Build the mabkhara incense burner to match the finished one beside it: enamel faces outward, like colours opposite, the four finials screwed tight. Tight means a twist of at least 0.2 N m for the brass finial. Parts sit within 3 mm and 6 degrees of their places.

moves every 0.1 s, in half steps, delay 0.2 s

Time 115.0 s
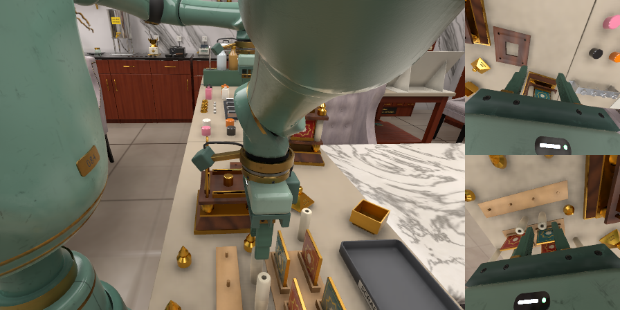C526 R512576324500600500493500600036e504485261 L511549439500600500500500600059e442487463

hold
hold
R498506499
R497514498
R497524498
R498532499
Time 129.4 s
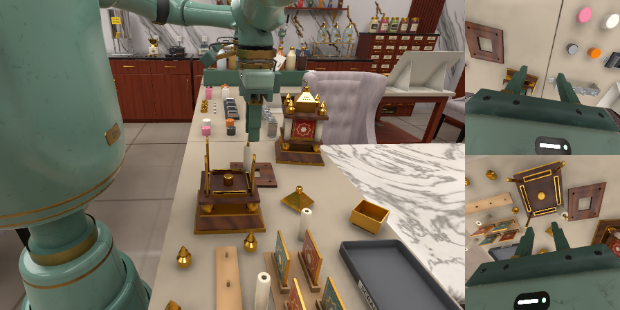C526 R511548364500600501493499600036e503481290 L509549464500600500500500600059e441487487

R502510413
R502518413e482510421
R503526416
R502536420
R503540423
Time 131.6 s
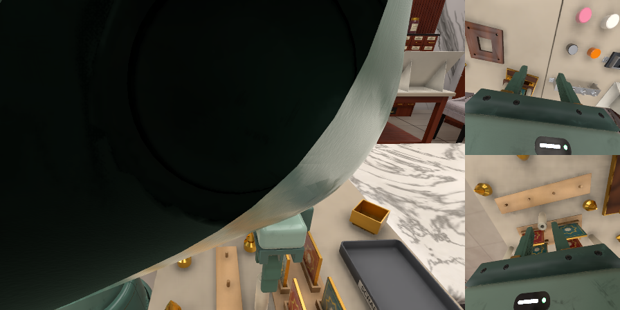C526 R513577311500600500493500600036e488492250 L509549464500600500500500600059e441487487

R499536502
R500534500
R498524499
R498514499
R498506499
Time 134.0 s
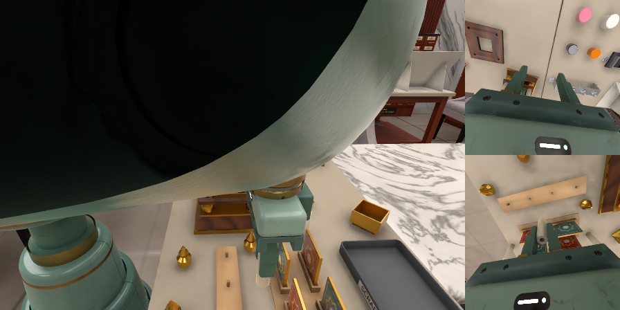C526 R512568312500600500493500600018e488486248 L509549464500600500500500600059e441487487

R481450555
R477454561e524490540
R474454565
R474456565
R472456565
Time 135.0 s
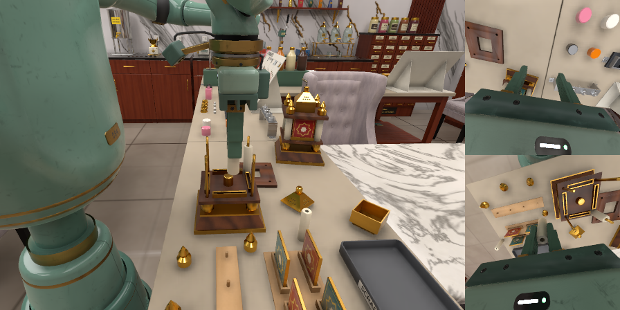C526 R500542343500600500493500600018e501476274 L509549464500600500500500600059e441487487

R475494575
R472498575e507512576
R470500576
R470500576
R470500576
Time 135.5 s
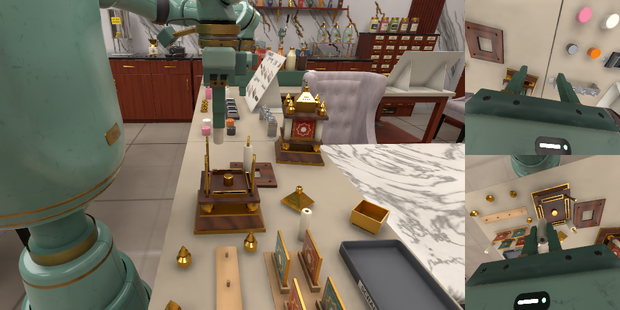C526 R493540364500600500493500600018e503478295 L509549464500600500500500600059e441487488

R478506560
R487512542
R494516520
R497516505
hold
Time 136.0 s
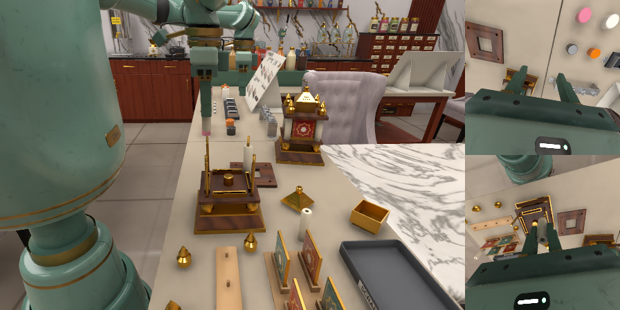C526 R487541381500600500493500600018e501479310 L509549464500600500500500600059e441487487

R500502500
hold
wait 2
R499498497
R502500497
R502502497
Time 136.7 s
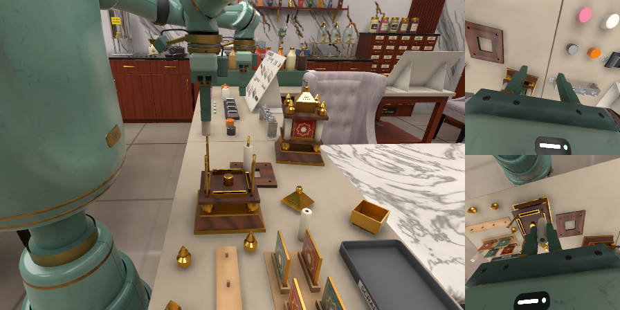C526 R487543381500600500493500600018e501480310 L509549464500600500500500600059e441487487

R501504498
R500506500
R499506502e497512501
R500508500
R498510499
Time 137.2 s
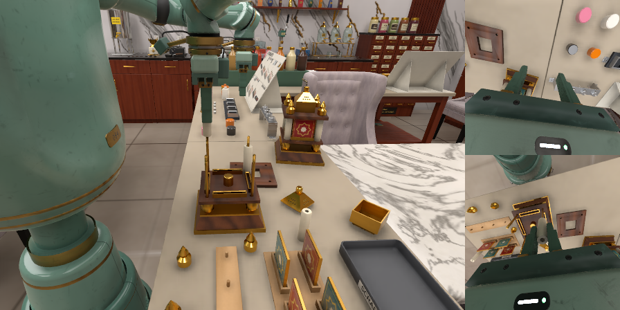C526 R487544381500600500493500600018e501482310 L509549464500600500500500600059e441487487

R498512499
R498510499
R498510499
R498510499
R498510499
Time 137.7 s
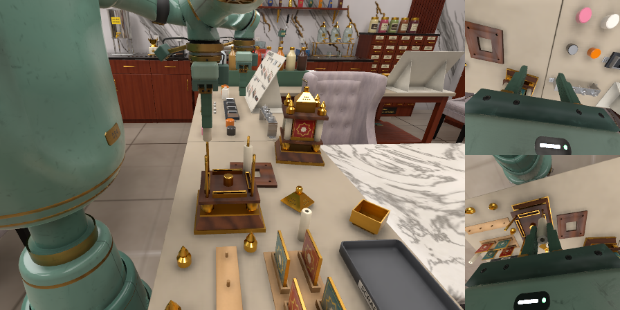C526 R487547381500600500493500600018e501484310 L509549464500600500500500600059e441487487

R499510502
R500510500
R498508499
R498510499
R498510499
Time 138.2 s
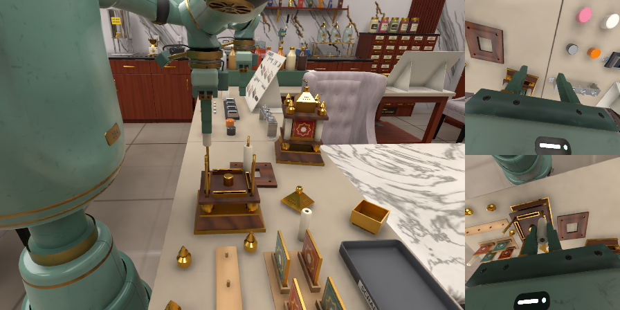C526 R487550381500600500493500600018e501485310 L509549464500600500500500600059e441487487

R498510499
R498510499
R499510497
R499510497
R498510499
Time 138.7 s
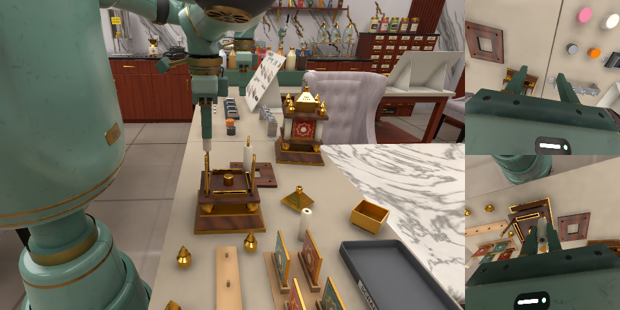C526 R487553381500600500493500600018e500487310 L509549464500600500500500600059e441487487

R498510499
R498510499
R499512497
R499512497
R498510499
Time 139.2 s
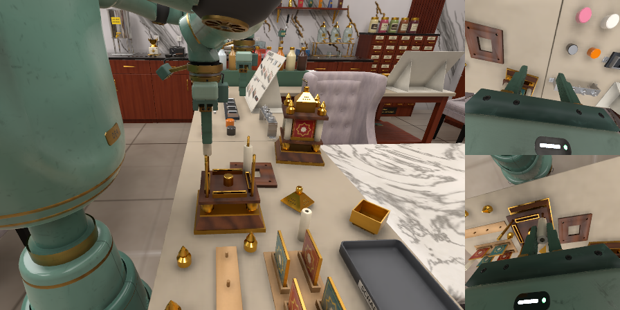C526 R487557381500600500493500600018e500489310 L509549464500600500500500600059e441487487

R498510499
R501510498
R501510498
R498510499
R498510499
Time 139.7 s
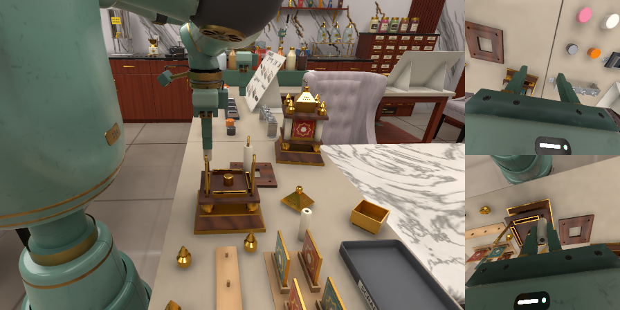C526 R487560381500600500493500600018e499491310 L509549464500600500500500600059e441487487

R499510497
R499510497
R501510498
R501510498
R499510497
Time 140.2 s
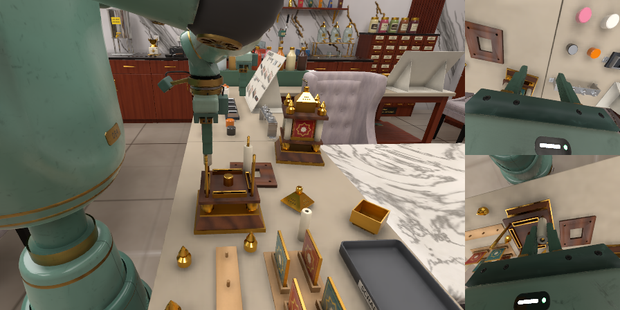C526 R487563381500600500493500600018e499493310 L509549464500600500500500600059e441487487

R499512497
R501512498
R499510497
R499510497
R499512497
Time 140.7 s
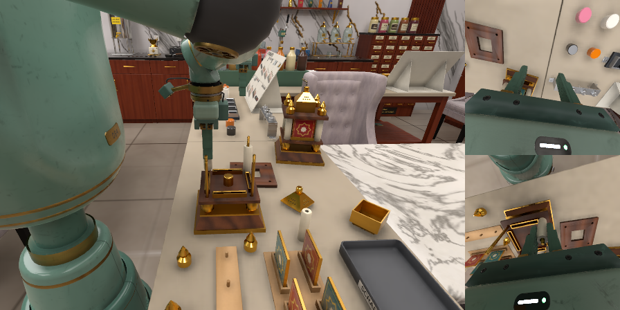C526 R487566381500600500493500600018e499494311 L509549464500600500500500600059e441487487

R501510496
R501506496
hold
hold
hold
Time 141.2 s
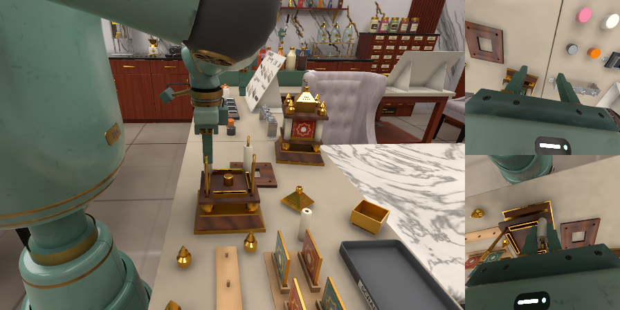C526 R487568381500600500493500600018e498495311 L509549464500600500500500600059e441487487

R499500497
hold
hold
hold
R498498499
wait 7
R498500499500500500516
hold
hold
R500498500
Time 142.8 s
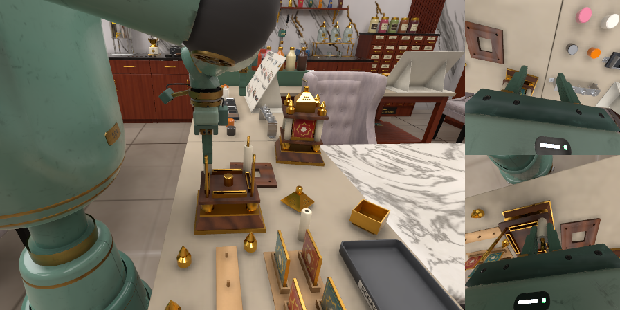C526 R487568381500600500493500600035e498495311 L509549464500600500500500600059e441487487

hold
hold
R502492501
R502480501
R503464499
R502448497500500500504
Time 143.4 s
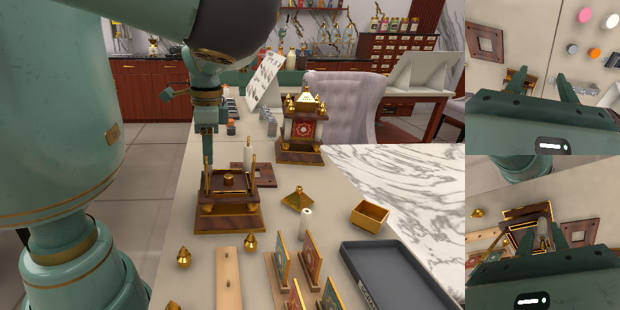C526 R487566381500600500493500600034e498494311 L509549464500600500500500600059e441487487

R502436497
R506434494500500500497
R522446485500494500500
R537468472499486502500
R552486460499482502500
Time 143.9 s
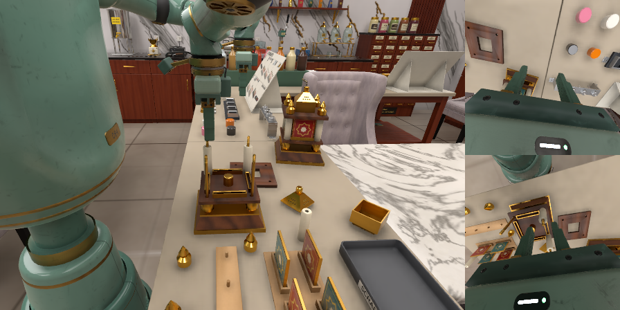C526 R490551379500600501491499600036e501483308 L509549464500600500500500600059e441487487

R564496453500480500500e506490454
R567498453500478500500
R567496456498478499500
R566498457498480499500
R566500455500480500500
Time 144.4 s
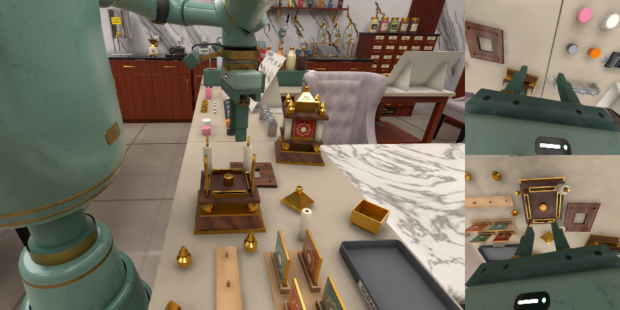C526 R507548367500600500472500596036e503479296 L509549464500600500500500600059e441487487

R563502455500478500500
R563506455501478498500
R558520459498482499500
R554532466498486499500
R546548473500488500500
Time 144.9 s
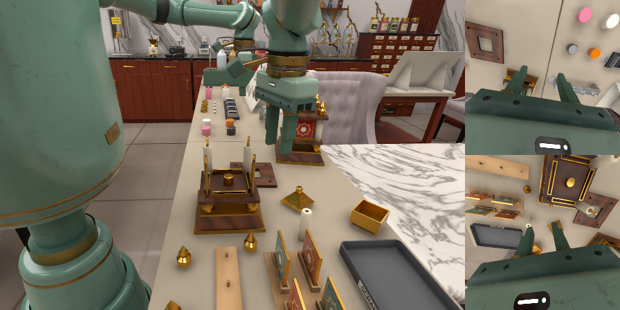C526 R525551355500600500453500588036e503477289 L509549464500600500500500600059e441487487

R543560475501490498500e497544501
R536566478501490498500
R529566481499492497500
R517560492
R506550499
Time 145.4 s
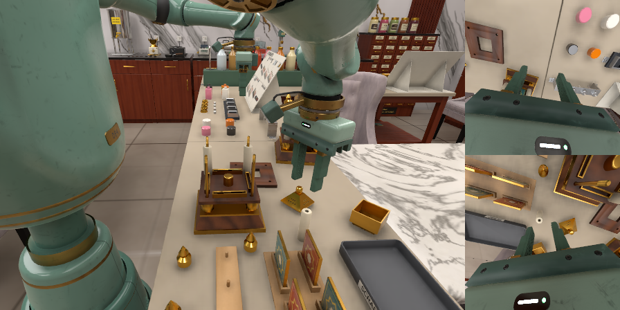C526 R536567348500600500445500583036e502488289 L509549464500600500500500600059e441487487

R498536499500500500500e498514511
R498522499
R501508498
hold
hold
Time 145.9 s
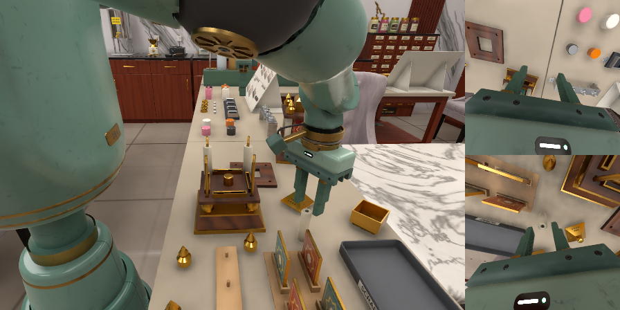C526 R537576348500600500444500583036e501492292 L509549464500600500500500600059e441487487

hold
hold
R499506502
R499514502
R497524501e498508511
R498534499
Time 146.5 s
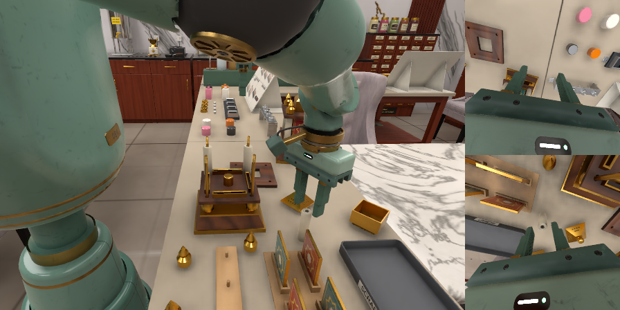C526 R537577348500600500444500583036e501493293 L509549464500600500500500600059e441487487

R500538500e497510519
R502536501e498502525
R502524501
R500512500e499500509
hold
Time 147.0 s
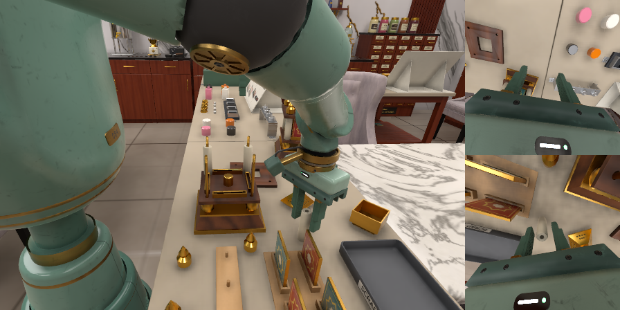C526 R537586348500600500444500583036e500495298 L509549464500600500500500600059e441487487

hold
hold
hold
R500500500500500500478
hold
hold
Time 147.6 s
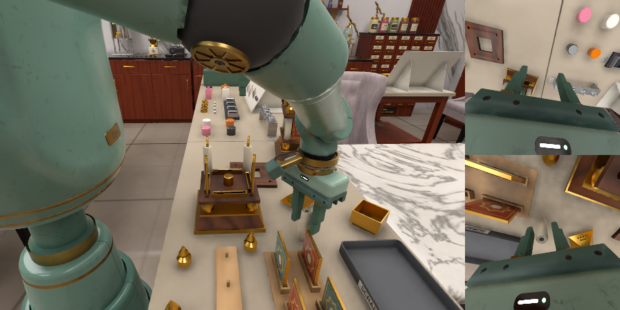C526 R537587348500600500444500583034e500495299 L509549464500600500500500600059e441487487

hold
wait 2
R498490499
R497478498
R497460498
R498444499
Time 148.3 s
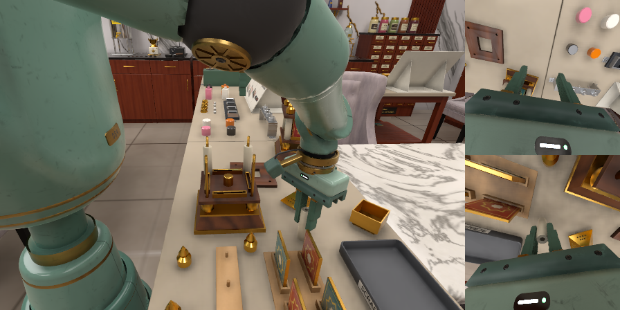C526 R537585348500600500444500583019e501493297 L509549464500600500500500600059e441487487

R501428498
R501418498
R497416501
R491418503499502502500
R482420505500512500500
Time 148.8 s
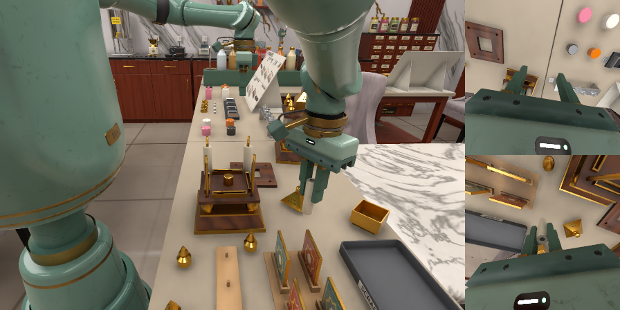C526 R537565348500600500444500583019e503479292 L509549464500600500500500600059e441487487

R475422505500522500500
R468428508499526502500
R463436512501528503500
R455450521502530501500
R448466528499532502500
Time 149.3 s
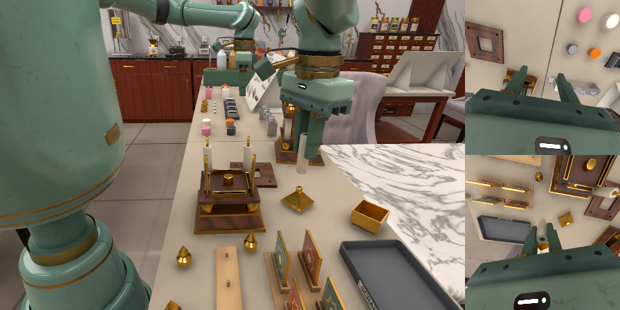C526 R530545350500600500462500592019e502465288 L509549464500600500500500600059e441487487

R438482533499532502500
R432498534500530500500
R444508528500524500500
R459514519502518501500
R479516510502510501500
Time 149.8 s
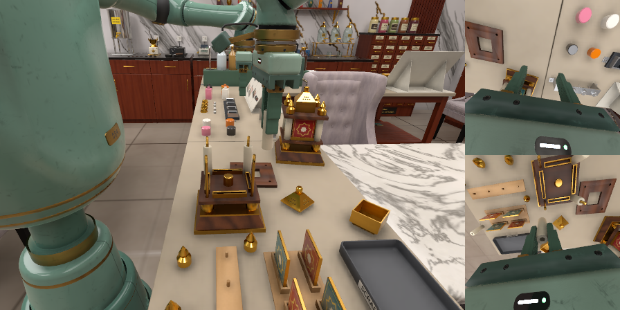C526 R514541358500600499489501599019e502463291 L509549464500600500500500600059e441487487

R493514503
R498508499
hold
hold
hold
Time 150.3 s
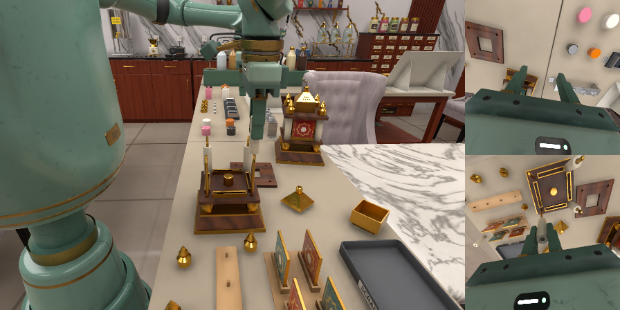C526 R511544360500600500493500600019e503465292 L509549464500600500500500600059e441487487

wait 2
R501498496
R500498493
R499500494
R498504499
R500506500
R500506500
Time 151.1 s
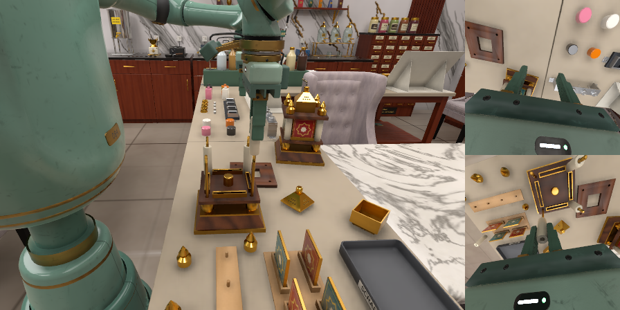C526 R512545359500600500493500600019e503465291 L509549464500600500500500600059e441487487

R498508499
R499510497
R499510497
R498510499
R498512499
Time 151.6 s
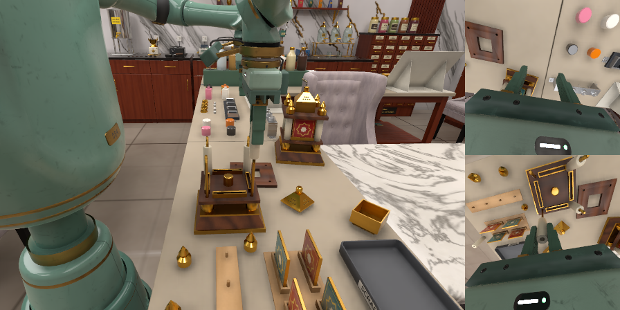C526 R512547359500600501493499600019e503466291 L509549464500600500500500600059e441487487

R498512499
R498510499
R498510499
R498512499
R499512497
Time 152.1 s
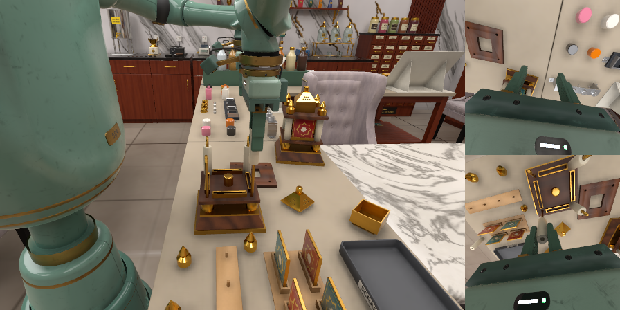C526 R512550359500600500493500600019e503468292 L509549464500600500500500600059e441487487

R499510497
R499510497
R499510497
R501510496
R501512496
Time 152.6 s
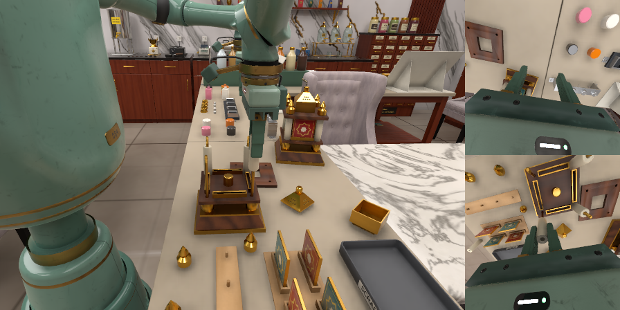C526 R512553359500600501493499600019e503470292 L509549464500600500500500600059e441487487

R501512496
R499512497
R501510498
R501510498
R501510498
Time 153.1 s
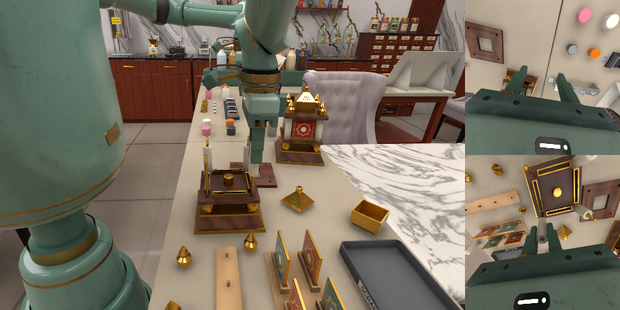C526 R512556359500600500493500600019e503473293 L509549464500600500500500600059e441487487

R501510498
R501510498
R501510498
R501510498
R501510498
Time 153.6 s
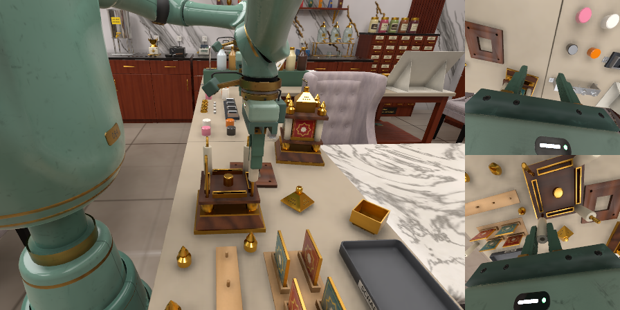C526 R512559359500600500493500600019e503474293 L509549464500600500500500600059e441487487

R501510498
R501510498
R501510498
R501510498
R501510498
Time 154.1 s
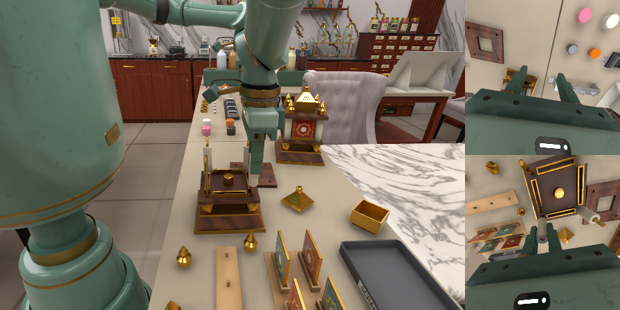C526 R512562359500600500493500600019e503476294 L509549464500600500500500600059e441487487

R501510498
R501512498
R500512500
R500510500
R498510499
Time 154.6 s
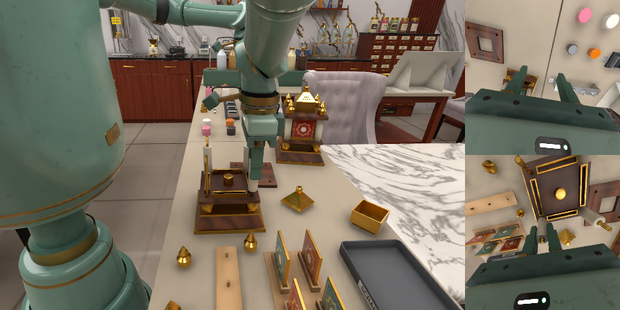C526 R512566359500600500493500600019e503478295 L509549464500600500500500600059e441487487

R498510499
R500508500
hold
hold
R498498499
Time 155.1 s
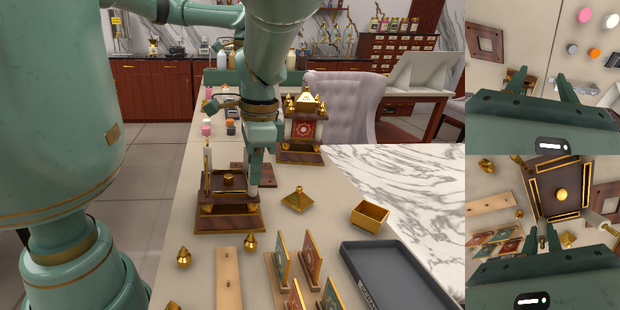C526 R512568359500600500493500600019e503480295 L509549464500600500500500600059e441487487

hold
R498498499500500500515
hold
R500500500
R500500500
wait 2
R500490500
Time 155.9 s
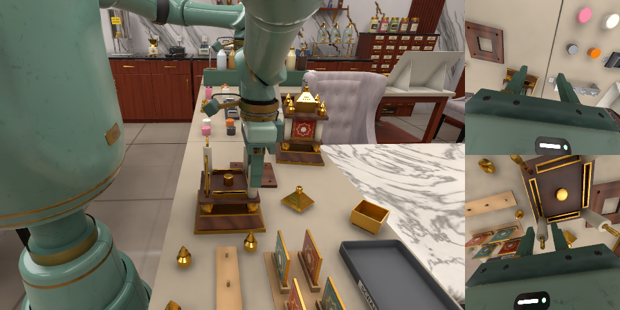C526 R512568359500600500493500600034e503480295 L509549464500600500500500600059e441487487

R500478500500500500504
R500458500
R501442498
R502432494
R502432487
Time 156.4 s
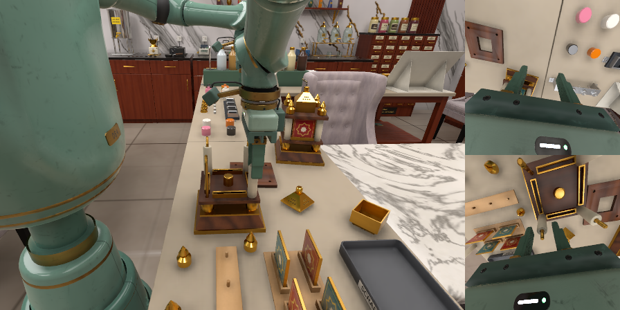C526 R512559359500600500493500600038e503474294 L509549464500600500500500600059e441487487

R510456463
R519484438500500500503
R522500426
R522508423499500502495
R523514422
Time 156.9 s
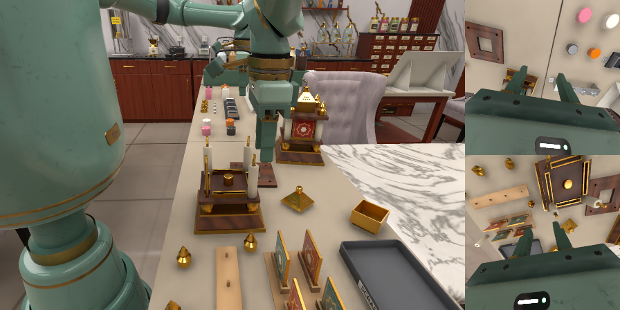C526 R516550347500600501493499600041e502466281 L509549464500600500500500600059e441487487

R522516419
R527514415
R531516413
R526520417
R522524419
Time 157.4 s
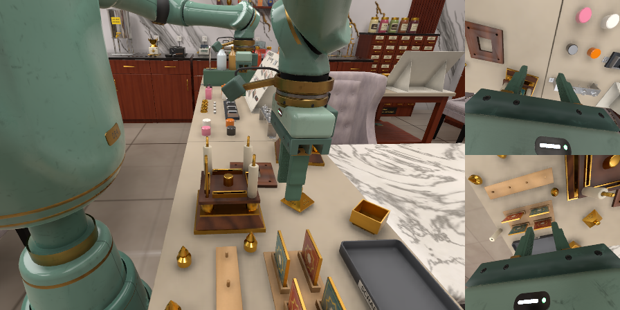C526 R523554324500600500493500600036e497467264 L509549464500600500500500600059e441487487

R526524417
R530522414
R529522419
R528522420
R527522422
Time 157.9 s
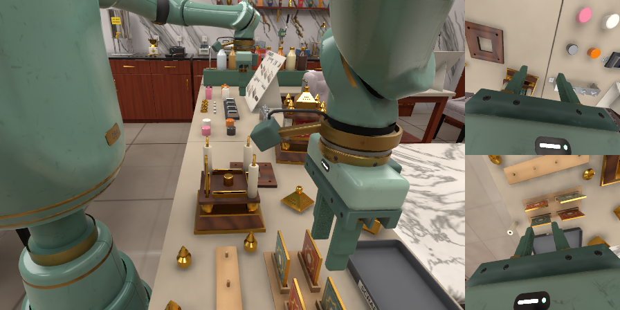C526 R531561301499600500493500600036e491471252 L509549464500600500500500600059e441487487

R526522424
R526526424
R524532430
R516542458
R505548484
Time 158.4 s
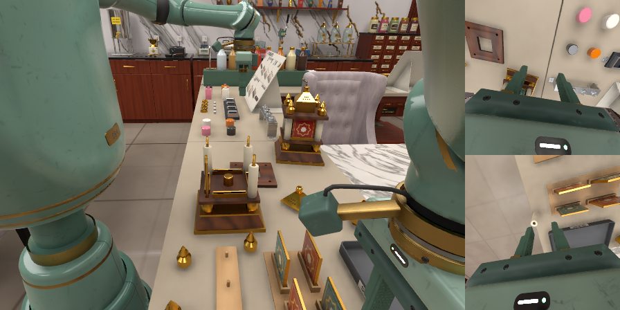C526 R538568280499600500493500600036e487476246 L509549464500600500500500600059e441487487

R501536498499500497500
R497520501
R497508501
hold
hold
